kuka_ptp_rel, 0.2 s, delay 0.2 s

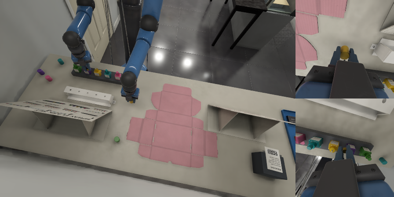R joints -10 -3 102 0 -99 -14, 413 -155 116, 0 0 -100, 41 -91 0, 13. L joints -7 20 63 0 -83 7, 546 160 63, 0 1 -100, 0 -100 -1, 28. Torso joints 845. Base. Camera 892 282 827, -44 -3 -90, -18 98 6

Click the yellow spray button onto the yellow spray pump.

R: PTP_REL {A1 -1.70, A2 -0.06, A3 -0.19, A4 -0.22, A5 -0.16, A6 1.90}
R: GRIP(7.0)
L: GRIP(19.2)
